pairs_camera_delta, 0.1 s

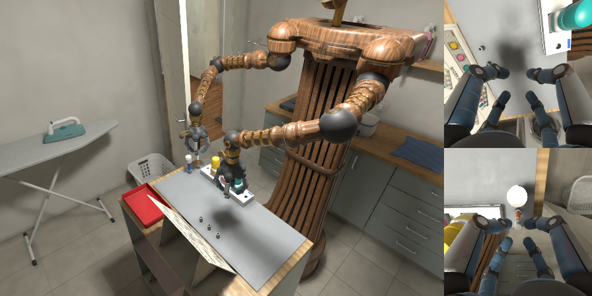R -153 13 1561, -2 82 57, 7 -57 82, 39, tips 0 -29 179, 30 0 179, 0 29 179, -29 0 179. L 40 201 1198, -3 82 57, 29 -54 79, 54, tips 0 37 178, 37 0 179, 0 -37 179, -37 0 179. Base. Camera 1058, 2 -82 -57

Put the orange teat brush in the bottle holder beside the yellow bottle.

R: position x=+0 y=+0 z=+0 rotation rx=+0.1 ry=-0.1 rz=-0.1 grip=+1 thumb thumb_x=+0 thumb_y=+0 thumb_z=+0 index index_x=+0 index_y=+0 index_z=+0 middle middle_x=+0 middle_y=+1 middle_z=+0 ring ring_x=-1 ring_y=+0 ring_z=+1 | L: position x=+12 y=+31 z=-37 rotation rx=-0.3 ry=-6.7 rz=-4.9 grip=+1 thumb thumb_x=+0 thumb_y=+0 thumb_z=+0 index index_x=+0 index_y=+0 index_z=+0 middle middle_x=+0 middle_y=+0 middle_z=+0 ring ring_x=+0 ring_y=+0 ring_z=+0 | base forward=+0 left=+0 turn_left=+0.0
